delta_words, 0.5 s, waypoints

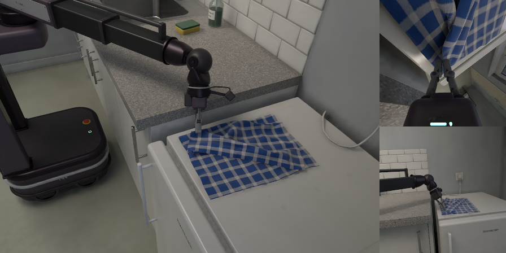R 41 589 653, 1 89 -45, 6 -45 -89, 2. Camera 1473, 2 66 75, 100 -3 0

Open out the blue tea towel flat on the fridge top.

R down 4 away 1 tipaway 2 open 20
